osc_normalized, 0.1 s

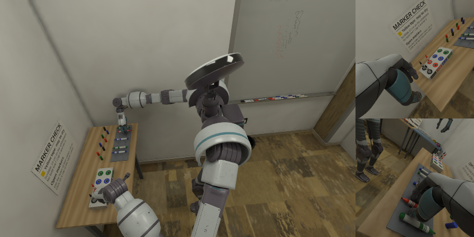R 649 -504 828, 0 0 -100, -3 100 0, 26, tips 22 35 153, 34 81 155, 9 81 154. L 581 227 1045, 0 0 -100, -94 34 0, 40, tips 21 -28 153, 34 -88 154, 9 -88 154. Base. Camera 189 689 2056, -1 -72 -69, -100 6 -5

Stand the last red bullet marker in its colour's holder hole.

[0.001, 0.004, -0.005, 0.000, 0.000, 0.000, 0.56, 0.000, 0.000, 0.000, 0.000, 0.000, 0.000, 0.000, 0.000, 0.000, 0.000, 0.000, 0.000, 0.000, 0.000, 0.000, 0.33, 0.000, 0.000, 0.000, 0.000, 0.000, 0.000, 0.000, 0.000, 0.000, 0.000, 0.000, 0.000]
